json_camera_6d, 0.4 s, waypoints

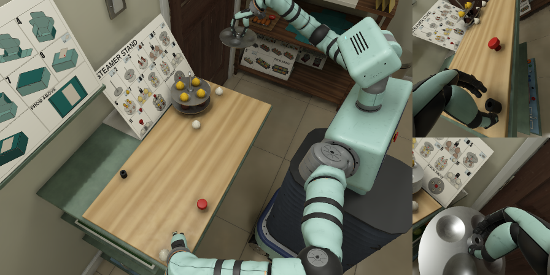R 136 -437 1260, -7 69 72, -91 -35 24, 18, tips 12 23 104, 20 53 105, 5 54 105. L -70 330 868, -2 59 81, 29 77 -56, 40, tips 13 -13 104, 20 -66 106, 5 -66 105. Base. Camera 1795, 1 -59 -81
{"right": {"position": [0.136, -0.437, 1.260], "rotation": [-0.418, 0.636, -0.648, -0.906, -0.347, 0.244], "gripper": 0.018, "thumb": [0.012, 0.023, 0.104], "index": [0.020, 0.053, 0.105], "middle": [0.005, 0.054, 0.105]}, "left": {"position": [-0.070, 0.330, 0.868], "rotation": [0.956, -0.228, 0.185, 0.293, 0.774, -0.562], "gripper": 0.040, "thumb": [0.013, -0.013, 0.104], "index": [0.020, -0.066, 0.106], "middle": [0.005, -0.066, 0.105]}, "base": [0.000, 0.000, 0.000]}

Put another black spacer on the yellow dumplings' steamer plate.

{"right": {"position": [0.136, -0.437, 1.260], "rotation": [-0.418, 0.636, -0.648, -0.906, -0.347, 0.244], "gripper": 0.003, "thumb": [0.013, 0.039, 0.099], "index": [0.019, 0.046, 0.103], "middle": [0.005, 0.047, 0.102]}, "left": {"position": [-0.071, 0.341, 0.883], "rotation": [0.956, -0.227, 0.187, 0.294, 0.773, -0.562], "gripper": 0.011, "thumb": [0.013, -0.028, 0.104], "index": [0.020, -0.051, 0.106], "middle": [0.005, -0.052, 0.105]}, "base": [0.000, 0.000, 0.000]}
